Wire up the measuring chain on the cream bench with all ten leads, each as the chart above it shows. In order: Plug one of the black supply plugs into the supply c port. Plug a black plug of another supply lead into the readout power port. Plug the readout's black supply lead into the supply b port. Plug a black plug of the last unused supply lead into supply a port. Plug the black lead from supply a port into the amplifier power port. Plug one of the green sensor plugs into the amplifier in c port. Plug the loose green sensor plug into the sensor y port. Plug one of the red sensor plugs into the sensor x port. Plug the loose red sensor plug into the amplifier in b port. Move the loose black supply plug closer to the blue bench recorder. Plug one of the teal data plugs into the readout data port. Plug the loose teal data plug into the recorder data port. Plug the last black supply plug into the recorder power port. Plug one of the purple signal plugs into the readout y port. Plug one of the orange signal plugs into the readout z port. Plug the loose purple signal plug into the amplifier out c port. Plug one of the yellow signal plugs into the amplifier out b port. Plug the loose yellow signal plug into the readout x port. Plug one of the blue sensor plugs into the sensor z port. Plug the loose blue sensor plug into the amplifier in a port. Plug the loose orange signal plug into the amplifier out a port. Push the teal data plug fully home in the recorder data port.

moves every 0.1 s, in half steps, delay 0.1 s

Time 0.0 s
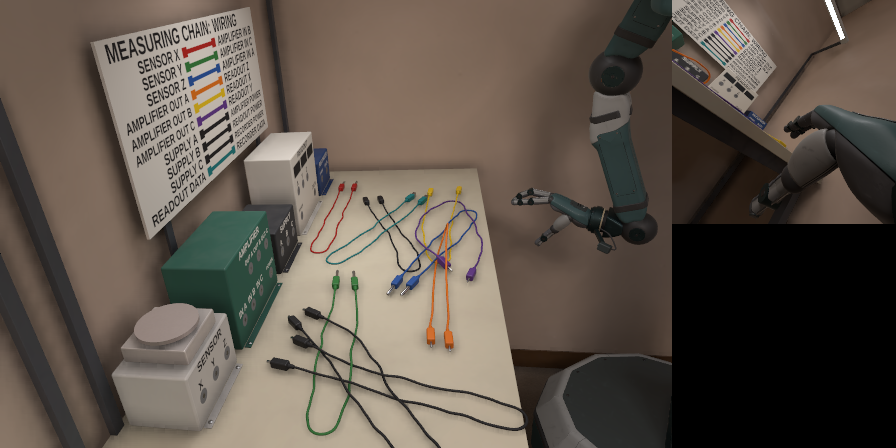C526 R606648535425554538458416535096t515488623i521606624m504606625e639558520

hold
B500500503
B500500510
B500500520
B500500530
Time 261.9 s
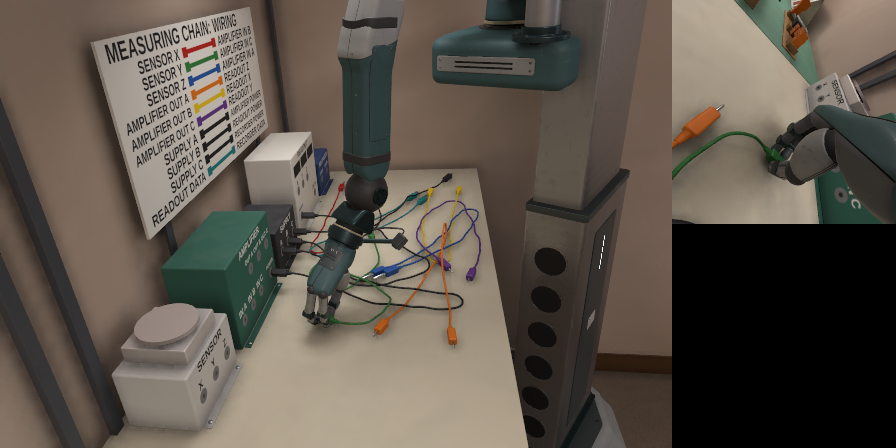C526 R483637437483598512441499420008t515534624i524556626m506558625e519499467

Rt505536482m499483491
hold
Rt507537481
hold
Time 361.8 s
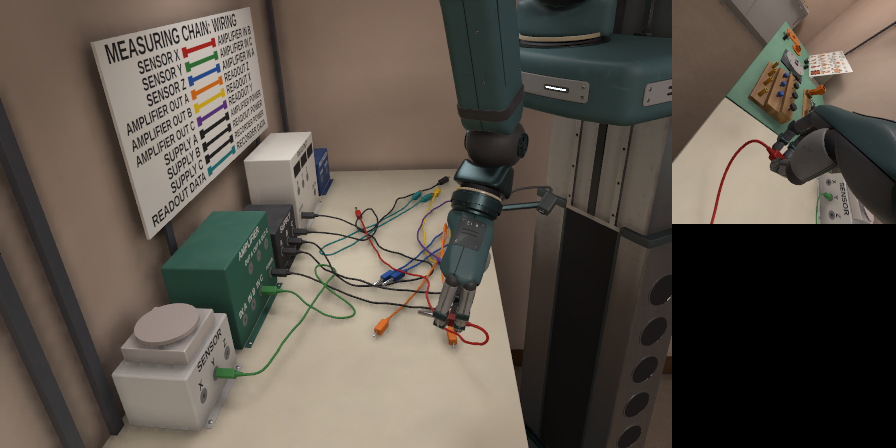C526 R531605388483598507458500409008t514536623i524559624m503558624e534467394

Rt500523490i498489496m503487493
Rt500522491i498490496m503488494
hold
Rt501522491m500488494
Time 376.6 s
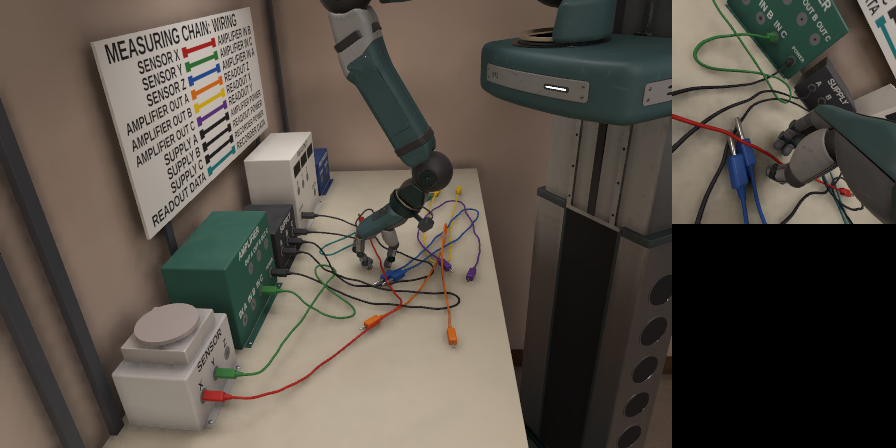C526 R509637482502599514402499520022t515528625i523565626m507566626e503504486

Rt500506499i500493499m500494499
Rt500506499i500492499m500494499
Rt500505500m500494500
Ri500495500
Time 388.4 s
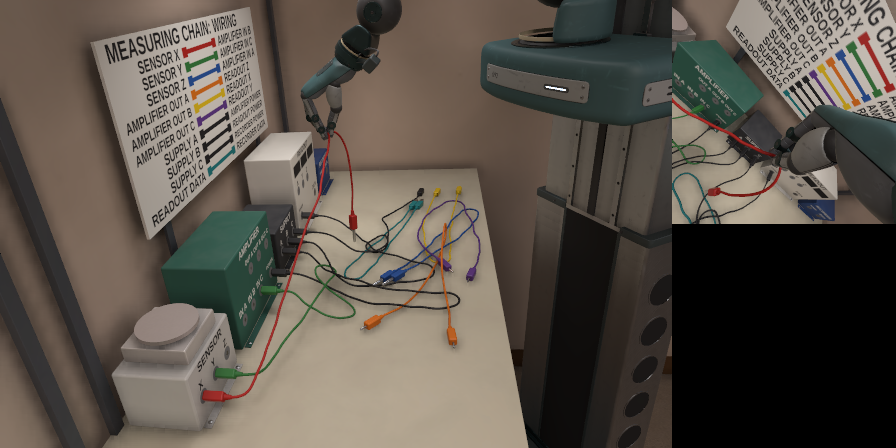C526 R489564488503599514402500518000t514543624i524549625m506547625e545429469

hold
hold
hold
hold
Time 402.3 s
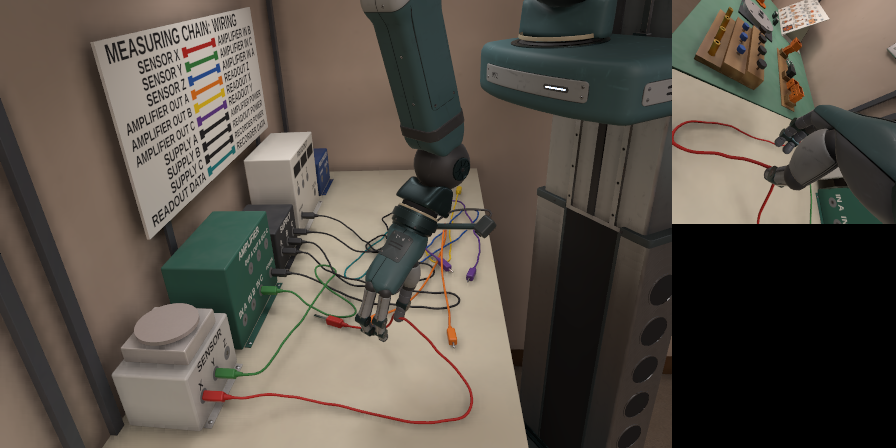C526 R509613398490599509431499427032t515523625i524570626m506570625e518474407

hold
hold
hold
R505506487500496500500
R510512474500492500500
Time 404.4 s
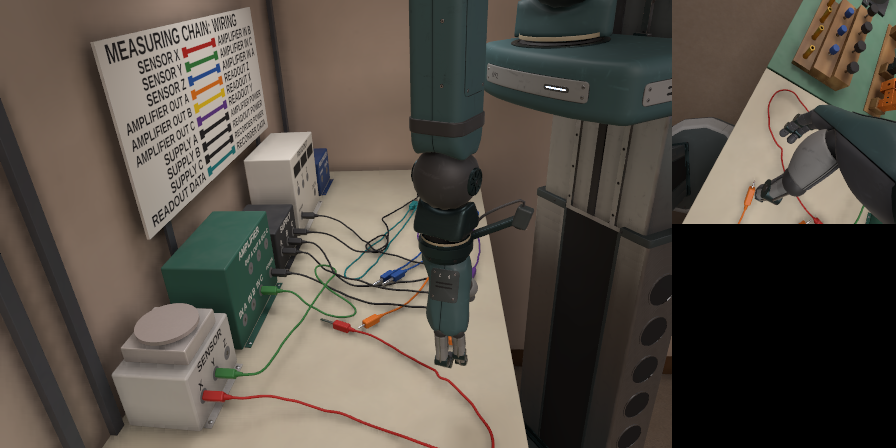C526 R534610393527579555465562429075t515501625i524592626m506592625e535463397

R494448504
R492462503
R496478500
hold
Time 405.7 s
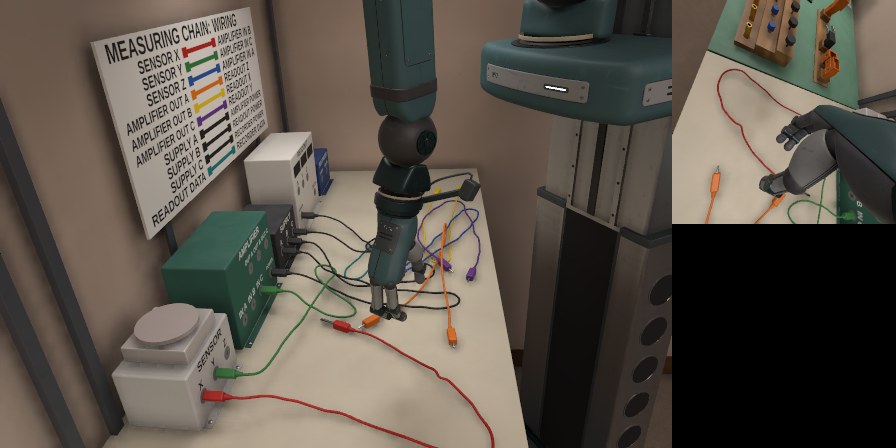C526 R511610410519593530432535435043t515514625i524573626m506572626e516464418

R407542584485526544500i500498500m500499500
R423546571490522537500t500509498i499494498m500493498
R440546556493516529500t500505500i500499500m500498500
R460544538497510520500t501510498i499496499m500496499
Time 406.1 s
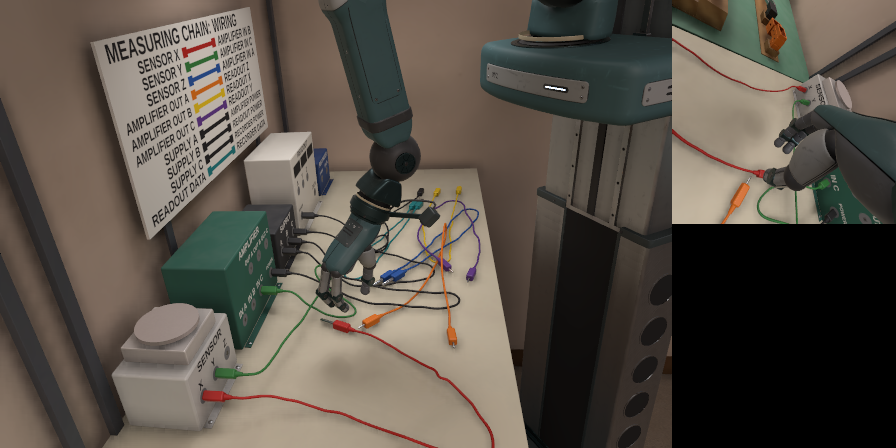C526 R494619424499598519416510446031t515523625i524568625m506569625e506476429

R479538522499506513500t500499500i500502500m500501500
R490522509t500498500i500502500m500501500
Rm500502501
hold
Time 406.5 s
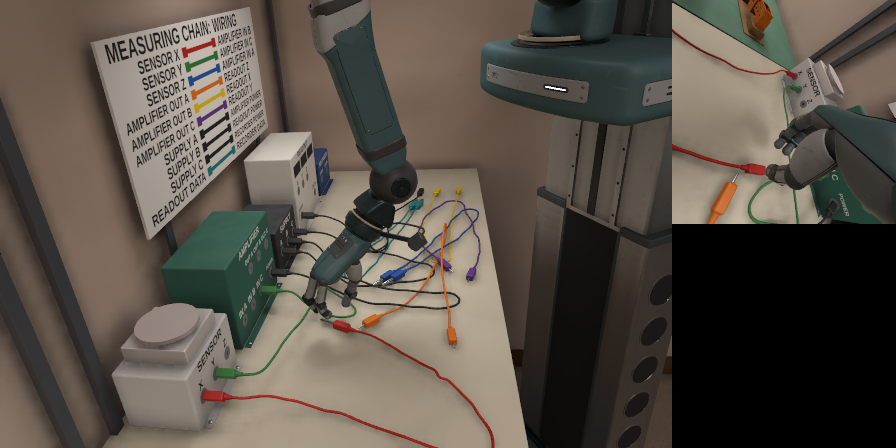C526 R488626429490598518413501450027t515526624i524568625m506568625e502487434

R499500502
R501502503t500497500i500503500m500503500
R506514502499500502500
R511528504t500498500m500502500
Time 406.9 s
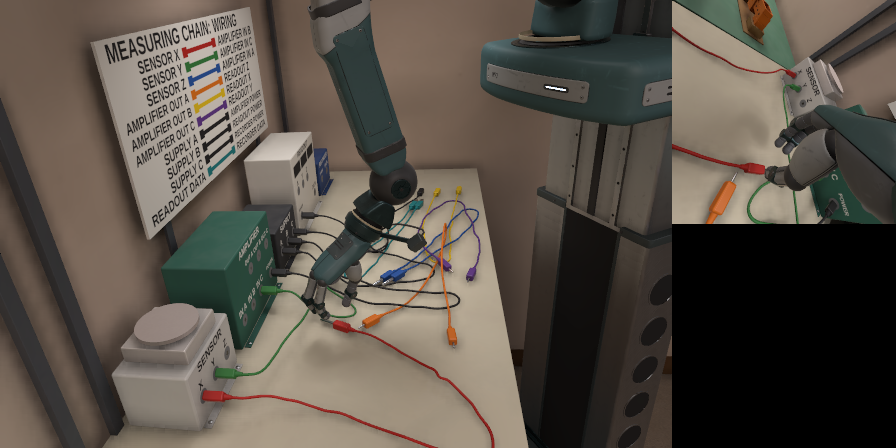C526 R488627430490598518413500451032t515523624i524570625m506571625e501488434

R513538505
R510540506
R506536502
R502528501
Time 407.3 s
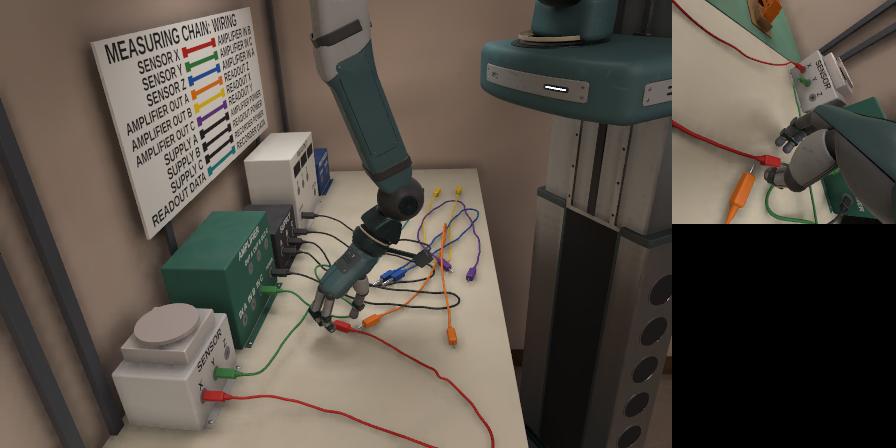C526 R490636431489598518413500451033t515523624i524571625m506571625e500498434

R500514500
R500504500500500500500
Rt500512500i500490500m500488500
hold
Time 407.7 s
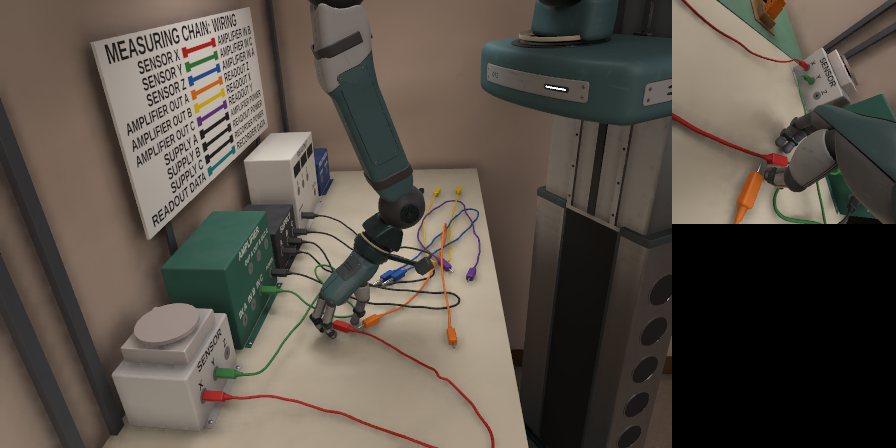C526 R490637430489598518413499451029t515525624i523569625m506568626e500499434

Rt500512500i500489500m500488499
Rt500504500i500496500
Rt500497500i500496500m500500499
Rt500506498i500497499m500496498
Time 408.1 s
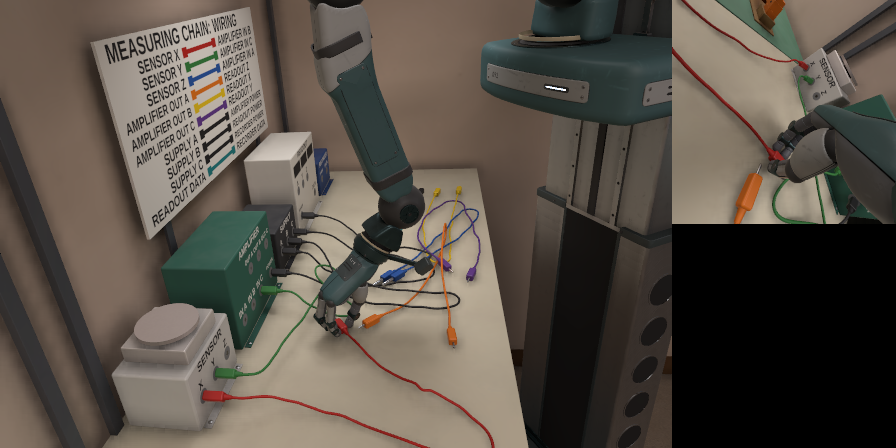C526 R490637430489598518413499451012t515533625i524561625m506559626e500499434

Rt502522492i499491497m499490496
Rt504534484i498485494m499484492
Rt504536482i497483493m499482491
hold
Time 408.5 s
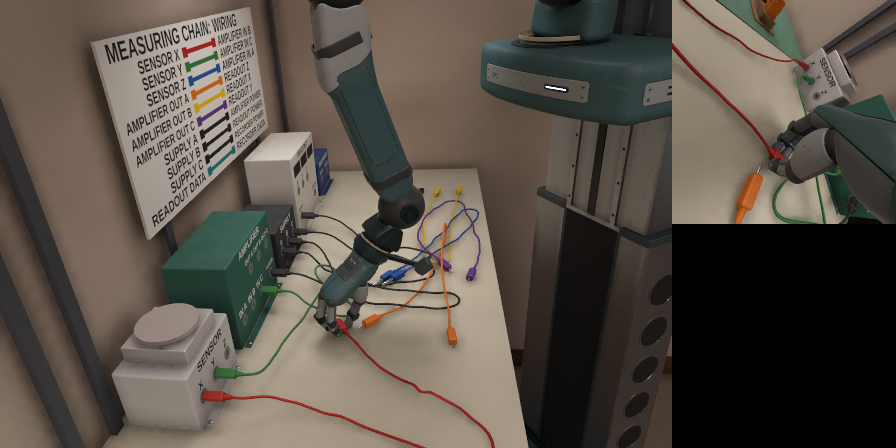C526 R490637430489598518413499451008t516536624i524559625m508558625e500499434

hold
Rt503533484i497484494m495483491
Rt503530486i498486495m495484492
R500500500500500500500t503529486
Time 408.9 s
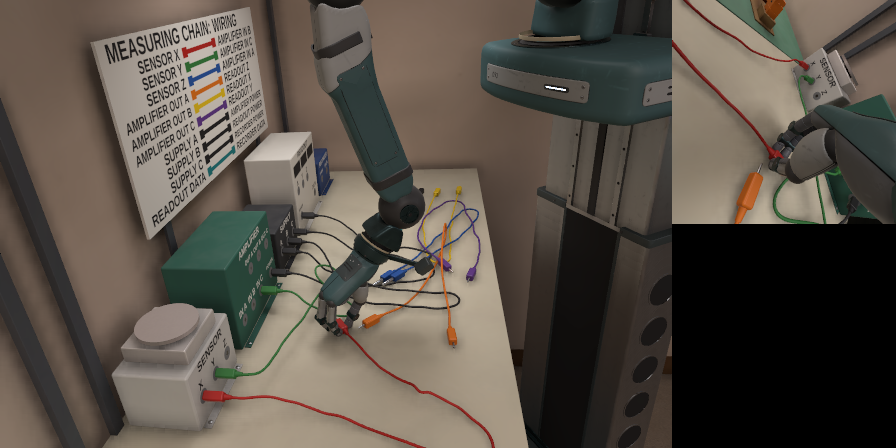C526 R490637430489598518413499451008t516536624i523559625m504558625e500499434

Ri498486494m502485492
hold
hold
Rt500519493i498492497m498491496
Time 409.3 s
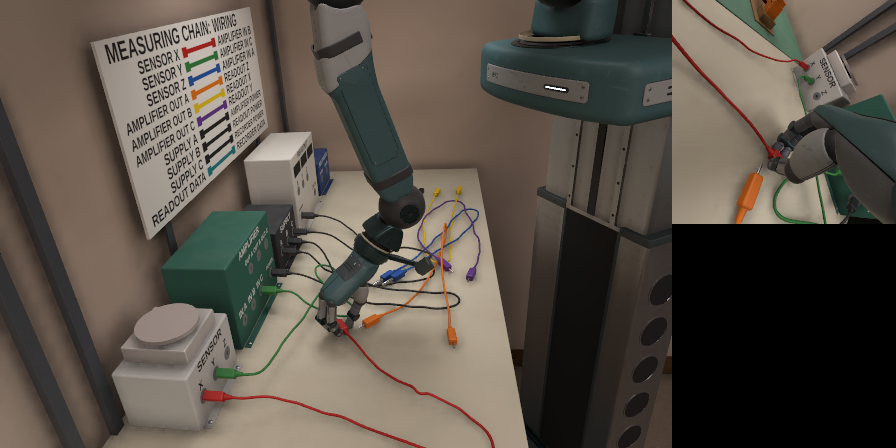C526 R490637430489598518413499451008t518536624i524559625m509558625e500499434

Rt499503499i500499500m498498499
Rt499498500i500502500m498501500
Rt499497500i500504500m499504500
Rt499493500i500508500m500508500
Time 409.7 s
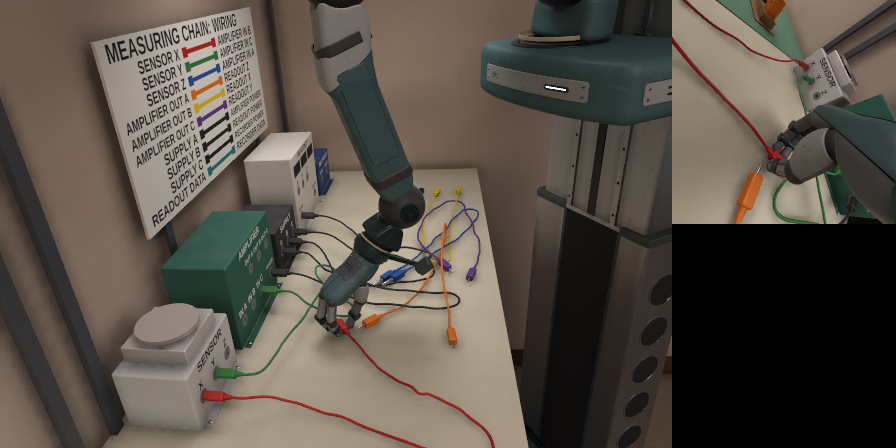C526 R490637430489598518413499451013t517533624i524561625m507560625e500499434

Rt499491500i500511500m499510500
Rt499493500i500510500m499506500
Rt499497500i500508500
R499500502
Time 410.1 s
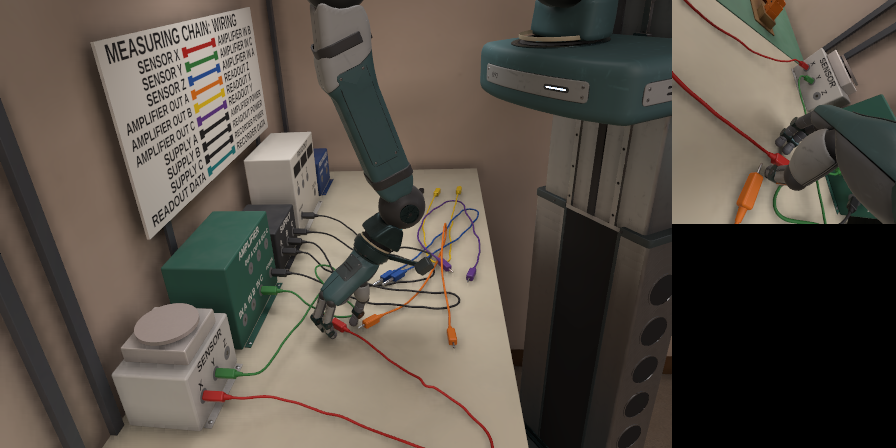C526 R490637430489598518413499451030t516525624i523572625m506569625e500499434

R498502506500502500500i501502501
R497504507t500510500i500493501m500491500
Rt500512500i500490500m500488500
R500504504i500487500m500493500
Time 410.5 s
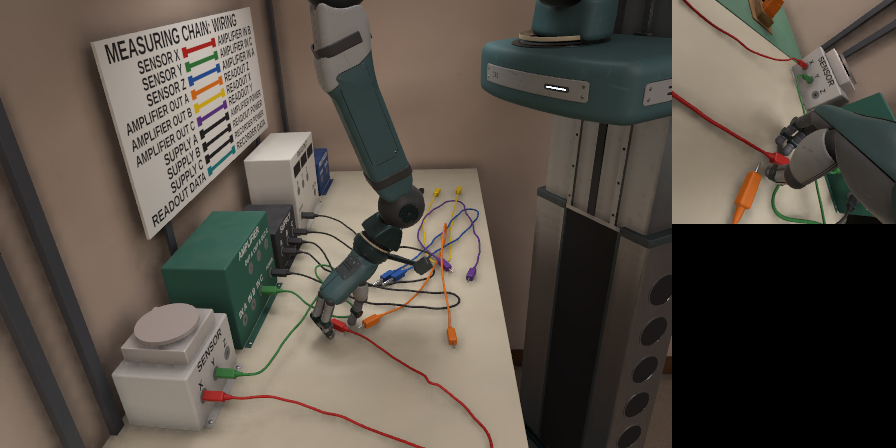C526 R490637431489598518413499451019t515532624i524571626m506561626e500499434

Rt500499500i500486500
Rt500509497i499497499m500494497
Rt502523490i498495496m499487493
R501506503501500498500t504535482i498491494m499482490
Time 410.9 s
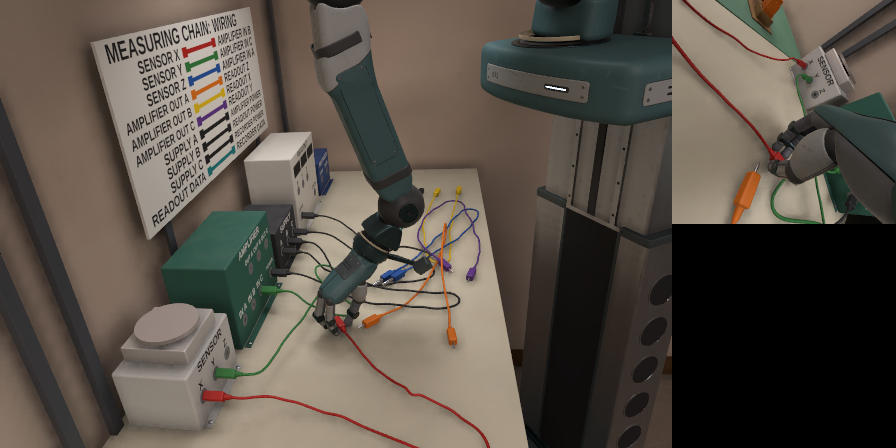C526 R490637431489598518413499452008t517537623i523562625m506559625e500499434

Rt503530485i498489496m499483491
Rt501528486m499482491
Rt501530484i498486495
R499502502i498485495
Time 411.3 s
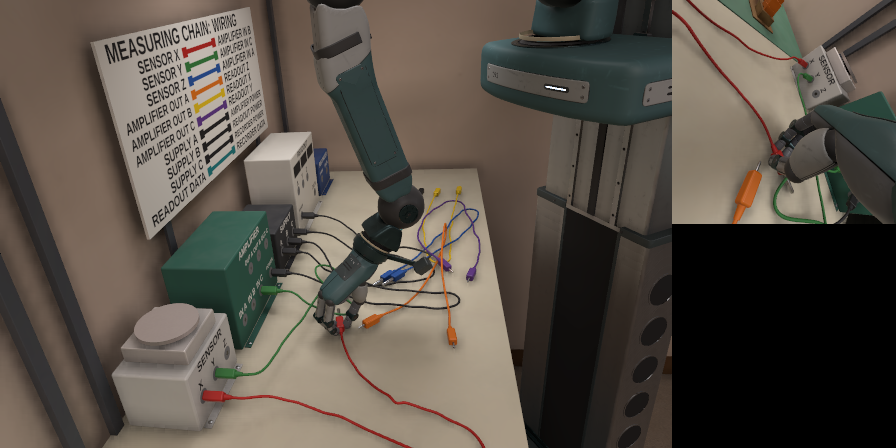C526 R490637431489598518412499452006t520539623i523562624m508558625e500499435

Rt500531484i498485495
hold
R500500500
hold
hold
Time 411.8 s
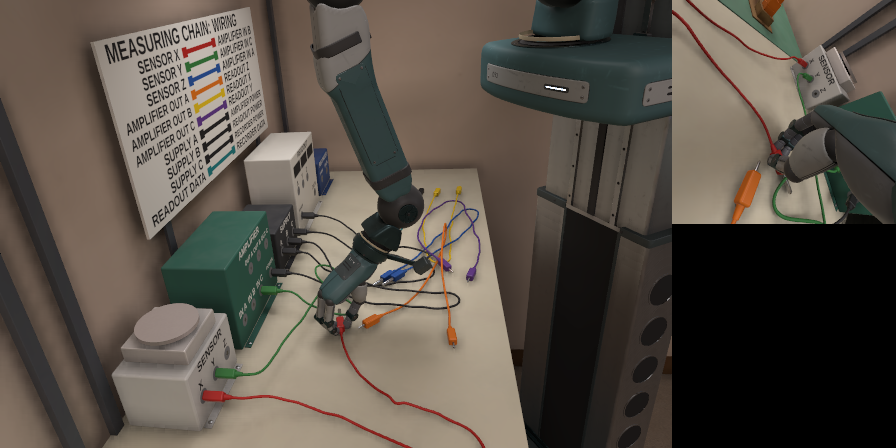C526 R490637431489598518412499452006t521539623i523562624m509558625e500499435

hold
Rt499522490i498489496m497487494
Rt500507498i500497499m499496499
Rt500499500i500501500m500501500
Rt500497500i500503500m501504500
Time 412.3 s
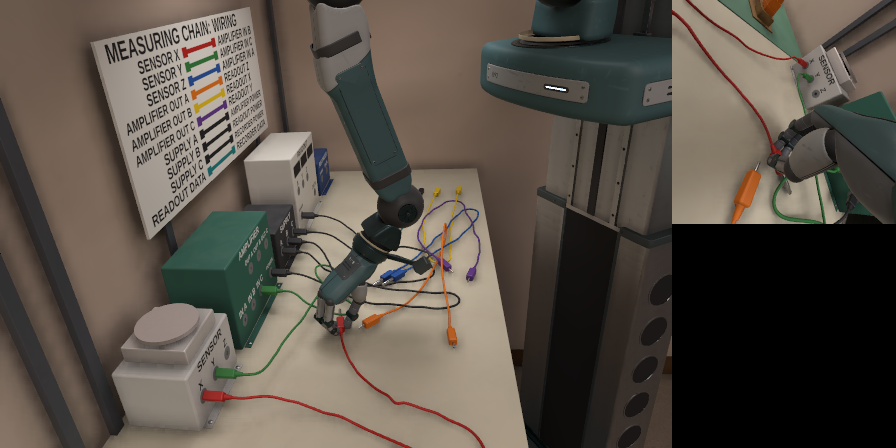C526 R490637431489598518412499452007t521538623i523563625m508558625e500499435

Rt499494500i500505500m501507499
Rt496489500i500509500m500510499
Rt496490501i500510501m500507500
Rt496494501i500509501m498503501
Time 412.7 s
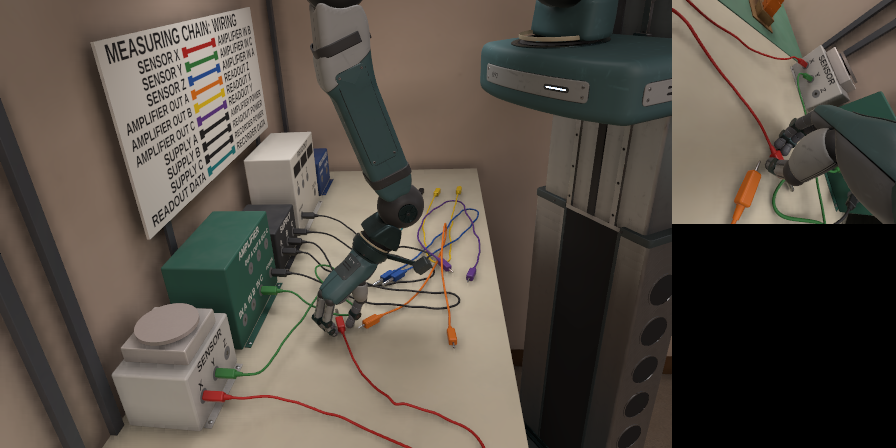C526 R490637431489598518412499452024t519529623i524570624m509568624e500499435

R499500502i500507501
R495502509500502500500m498499500
R492504514500504500500t499507500i500495500m499493500
R496504511t499511500i500489500m499488500
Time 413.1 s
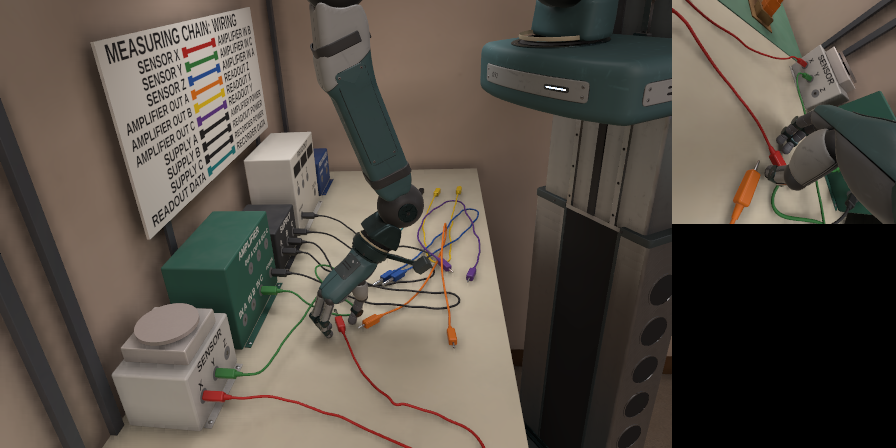C526 R489637432489598518412499453032t516526624i524576625m507568625e499499436

Rt499510500i500488500
Rt500503500i500488500
Rt500499500i500490500m500499499
Rt501514495i499496498m500492496
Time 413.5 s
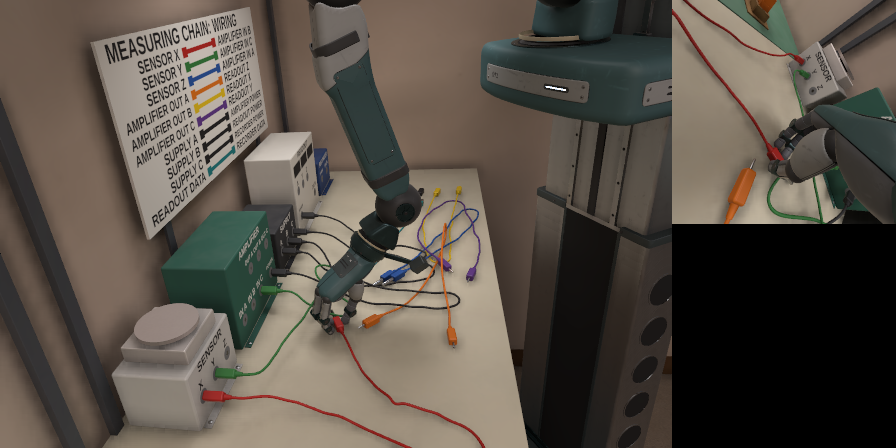C526 R489637433489598518412499453013t515533625i524564626m506559626e499499436

Rt503529487i499493496m499486492
Rt505536481i498488494m499482490
Rt504533483
Ri498486495m501481490
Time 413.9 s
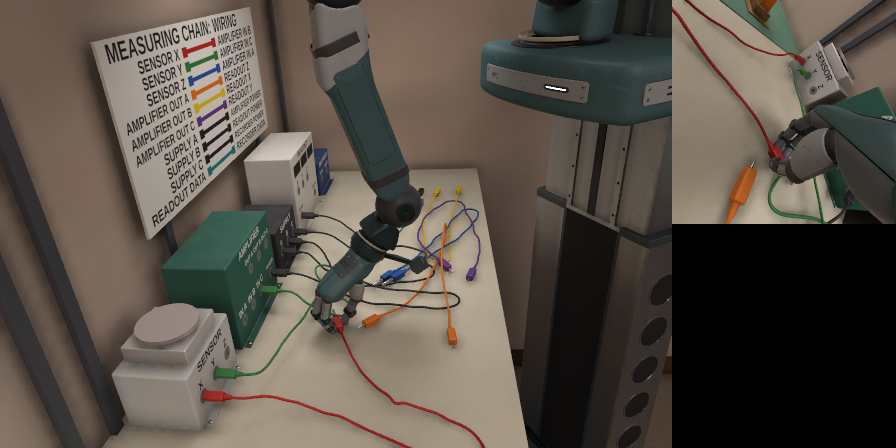C526 R489637433489598518412499453007t517538623i523564624m501557625e499499436

Rt502531484i498485495
Rt500531484
hold
R502500501
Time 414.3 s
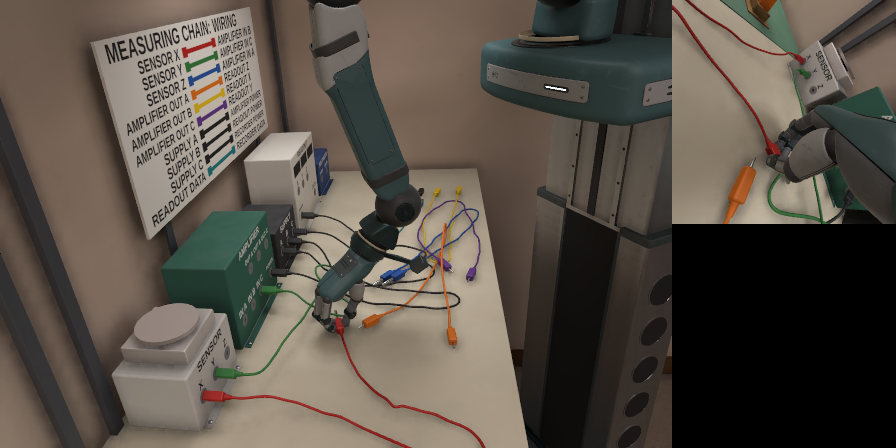C526 R489637433489598518412499453007t522538623i523562624m509557625e499499436

R502484501501500498500t495532484i498488496
R500466500503496497500
R494456500508490495500t493525488i499492497m496485492
R490456498514482492500t491522490i499493498m496487493
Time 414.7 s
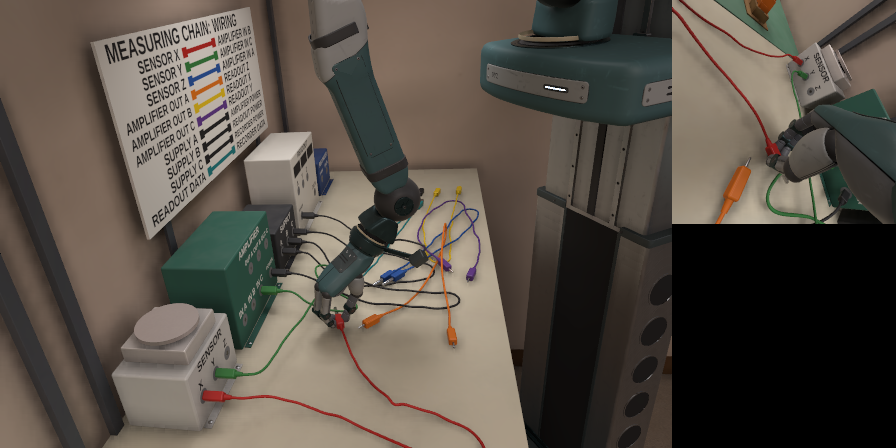C526 R489632433490597520413502451007t522538623i523562624m510557625e500492436

R486464499521472489500t492523490m496486493
R478474500527462485500t492522490i499493498
R476482501531458482500t494525488i499492497m497483491
R476486501529454481500t496529486i499490497m497481490
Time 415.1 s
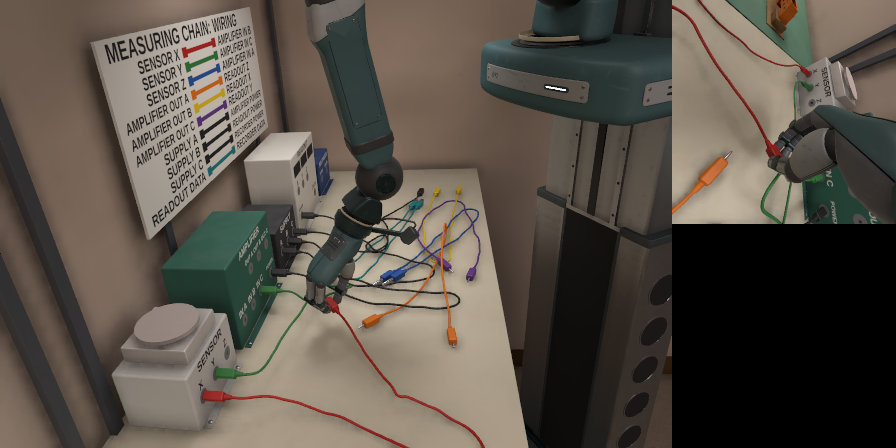C526 R485625434492593535427519434008t518538623i523562624m507559626e503481436

R477486500527452480500t497531484i499488496m499479489
R478486500525452480500m499479488
R478486502522452481500t504534482i498485494m495478488
R478488502521452480500t505533483m497478489
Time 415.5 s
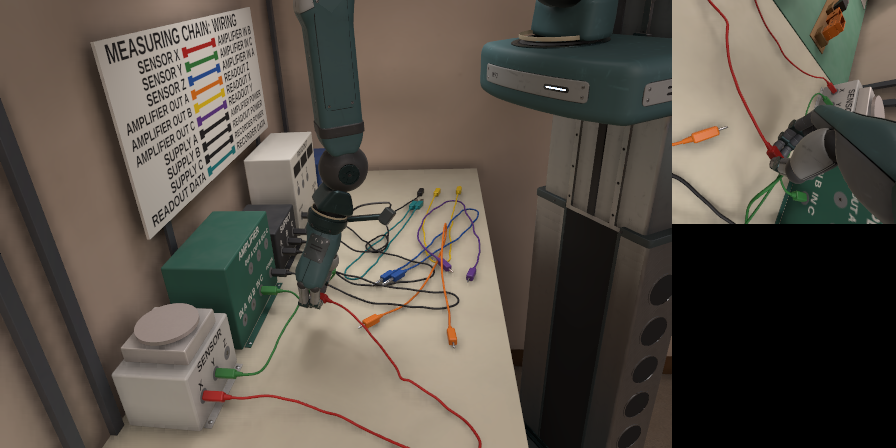C526 R480622435490586551459543419008t515538623i523561624m507560626e504476435

R476490501519452479500
R475494503516456481500
R474504507511464483500
R469514507507476488500t503532484i498486495m498480489
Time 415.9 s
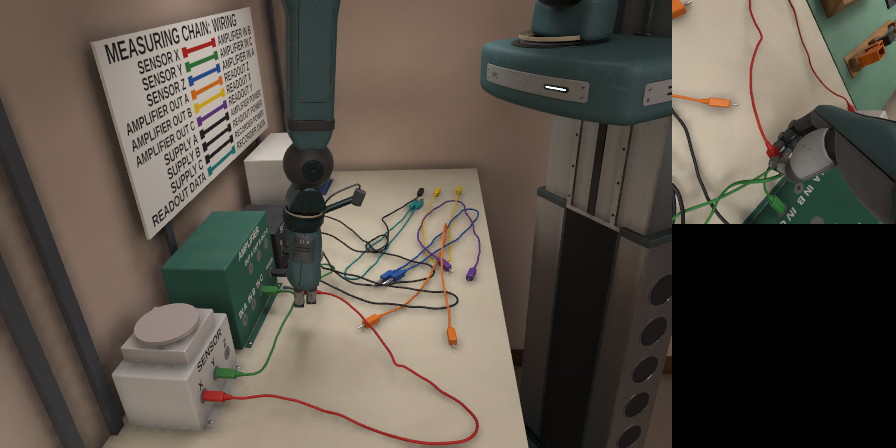C526 R474620436483581557495557418007t517538623i523561624m507559626e504477435

R466526506503488493500
R466534506t502531485i498487495m497481490
R472532506500502500500
R479524505t500527488i498490496m495483492
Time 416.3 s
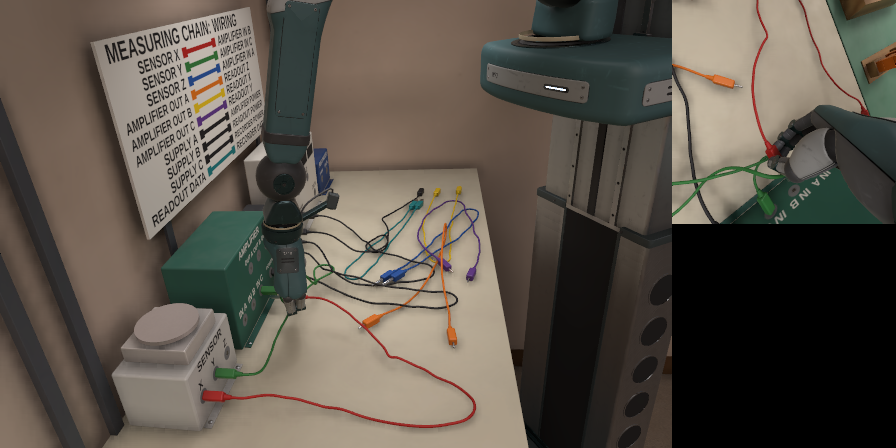C526 R467626437482580558505559419008t519537624i524561624m511558626e501485437

R489512502t499523491i498492498m495485494
Rt499520493i498494498m495487494
hold
Rt499519493i499493498
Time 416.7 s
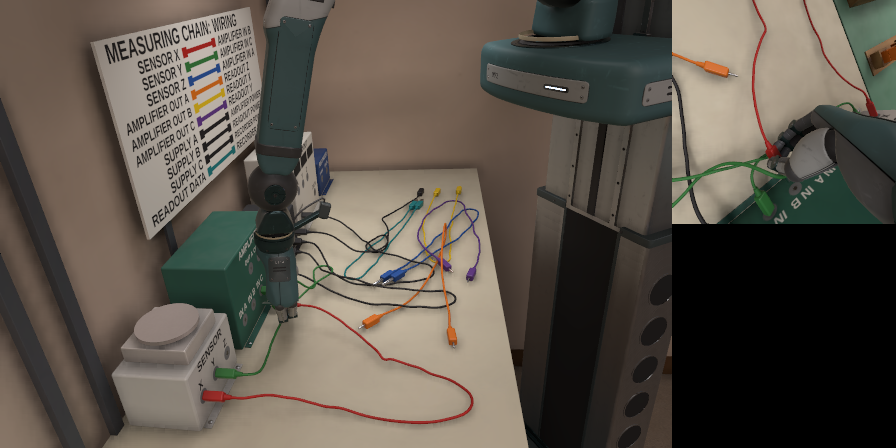C526 R465628438483580558504559419008t519537624i523562625m507558627e501487437

Rt499518493m499488494
R496502499499502502500i500493498
R491502496498506506500m499488495
R487502495496508509500
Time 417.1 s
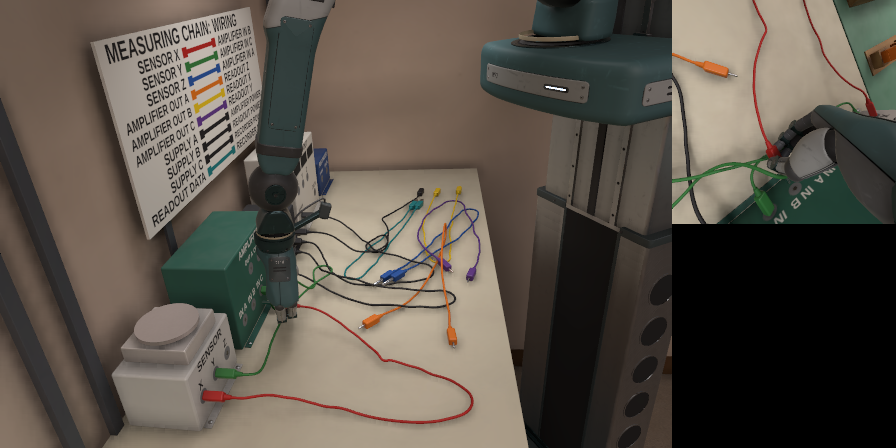C526 R465629437482580558502559419008t519537624i523562625m508558626e501487437

R487504495496508509500
R486504497497508507500
R486502499t498517494i499494498
R489500502
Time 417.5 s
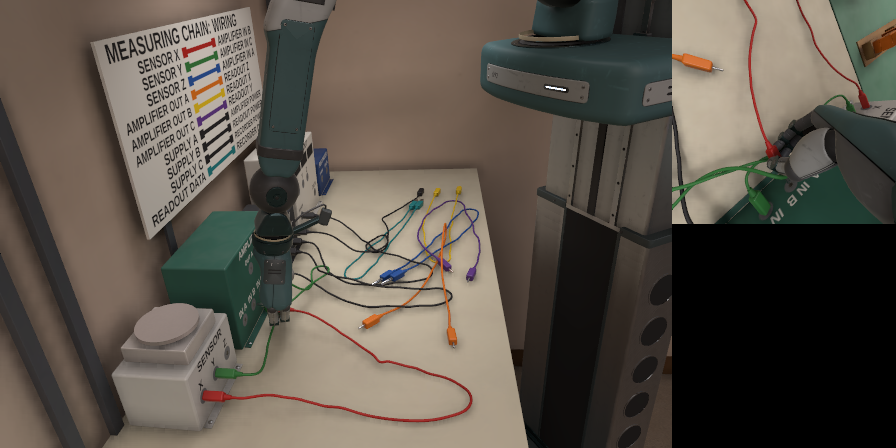C526 R462629436481580557494557418008t519537624i523562625m508558627e501488437

R492498503t498516494
R494498504m498489495
R493498506
R494498504
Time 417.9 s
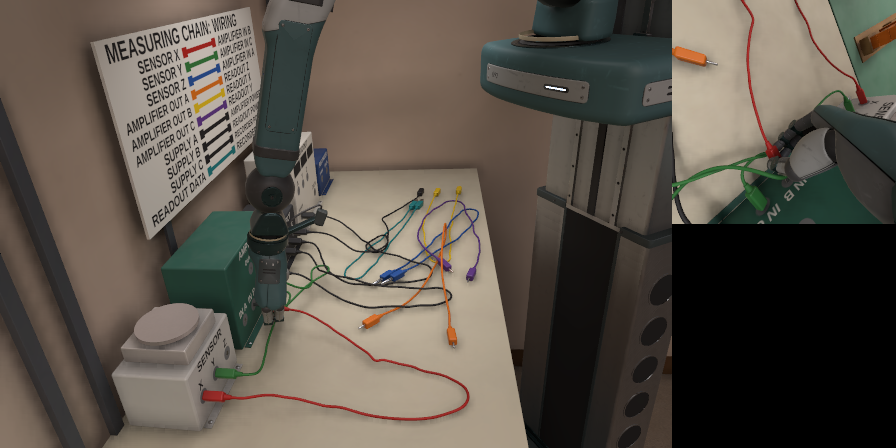C526 R460629437481580557494557418009t518536624i523562625m507558627e500488438

Rt500519493i499493498m499487494
Rt500522492i499492498m499486493
Rt501524490i499491497m498485492
R499500502t500517493i500494498m498488494
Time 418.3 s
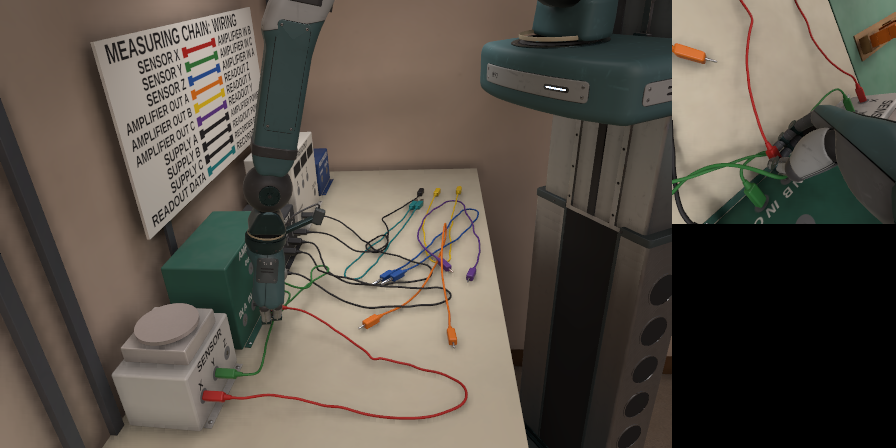C526 R459629437481580557494557418008t517537624i523561625m507558627e500488438

Rt499516494i500495498
Rt500518493i499494498
R499498504501496498500t501528488i498489496m499483491
R496496505503492493500t503537481i498484494m498478488
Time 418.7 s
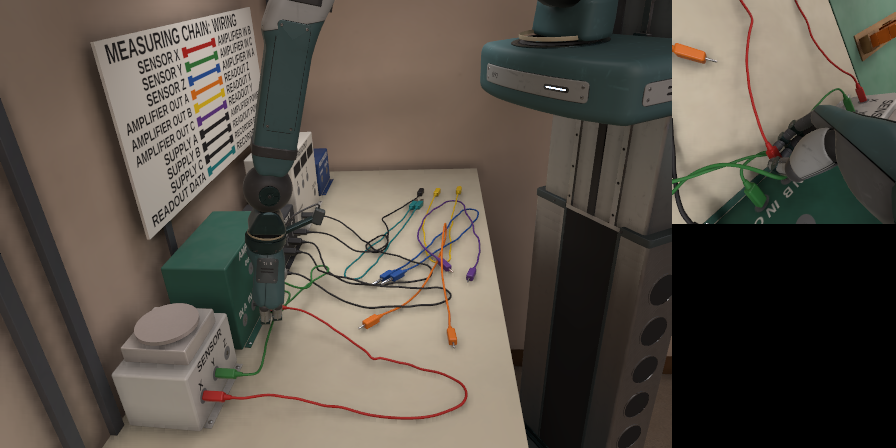C526 R459629438481580557496557418008t517537624i523561625m506558627e500488438

R490496505503492493500
R484498507i498484494
R483500506500498500500
R478500507
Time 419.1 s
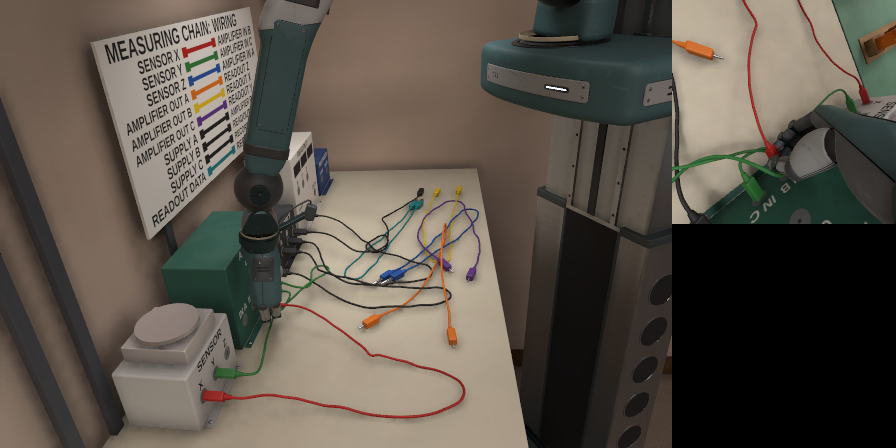C526 R457628438481580558501559419007t519537624i524561625m509558627e500489439

R476500506
R475498503
R473498504
R467498507
